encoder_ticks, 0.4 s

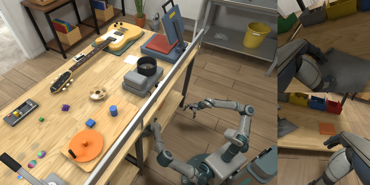R joints 127 55 83 112 76 84 -140, 498 -76 453, -10 34 -94, 100 6 -8, 93, tips 15 -10 122, 24 103 119, 6 105 123, -8 32 79, -18 32 70. L joints 132 38 33 92 59 59 -82, 675 281 268, 27 -17 -95, -63 -77 -4, 34, tips 15 -21 122, 24 -70 123, 6 -71 123, -8 -31 77, -18 -32 69. Torso joints 80. Camera -66 728 1782, 58 -32 -75, -53 -85 -4
3492,2670,2992,3322,2916,3003,460,93,15,-10,122,24,103,119,6,105,123,-8,32,79,-18,32,70,3546,2485,2418,3100,2723,2718,1116,34,15,-21,122,24,-70,123,6,-71,123,-8,-31,77,-18,-32,69,80

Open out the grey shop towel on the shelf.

3492,2670,2992,3322,2916,3003,460,93,15,-10,122,24,103,119,5,105,123,-9,31,79,-18,33,70,3419,2353,2459,2782,2896,2803,882,40,15,-20,122,24,-75,123,6,-75,123,-8,-31,78,-18,-32,71,80
